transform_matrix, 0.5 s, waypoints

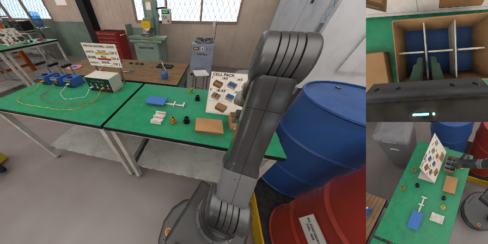R 591 105 53, 36 18 -92, 44 -90 0, 16. Base. Camera -102 50 602, 59 44 -68, 60 -80 0
matrix: 0.823 0.441 0.357 0.591 0.405 -0.897 0.175 0.105 0.398 0.000 -0.917 0.053; gripper: 0.016
base: 0.000 0.000 0.000

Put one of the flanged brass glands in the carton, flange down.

matrix: 0.827 0.434 0.359 0.589 0.398 -0.901 0.172 0.103 0.398 0.001 -0.918 0.096; gripper: 0.053
